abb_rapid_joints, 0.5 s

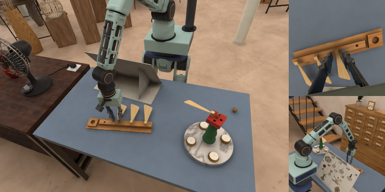R joints 7 50 -6 95 9 34 -31, 558 -102 65, 4 1 -100, 21 -98 0, 31. Torso joints 430. Base. Camera 971 266 771, -62 -29 -73, -34 94 -9
MoveAbsJ [7.2,50.2,-5.7,94.6,9.4,33.7,-30.8], vmax, fine, tool0;
g_MoveTo 30.9;
Set_torso [430.2];
Set_base [0.0,0.0,0.0];

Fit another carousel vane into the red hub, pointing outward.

MoveAbsJ [7.3,51.5,-5.5,94.4,9.5,32.6,-30.8], vmax, fine, tool0;
g_MoveTo 24.0;
